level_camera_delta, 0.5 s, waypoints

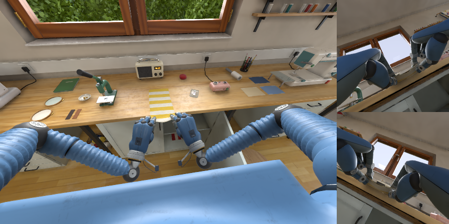R 32 570 490, -40 36 84, -14 -93 33, 0, tips 26 59 198, 30 84 201, 11 72 101, -19 69 90. L -98 572 464, 18 36 92, -6 93 -35, 0, tips 27 -62 199, 30 -87 201, 11 -72 101, -19 -69 90. Head -8 46. Camera 1414, 0 72 69, 100 0 0

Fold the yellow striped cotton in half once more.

R493439548463501495500t504534487i507465485m500500500r500500500 L492439549463501496500t504463485i507537485m500500500r500500500
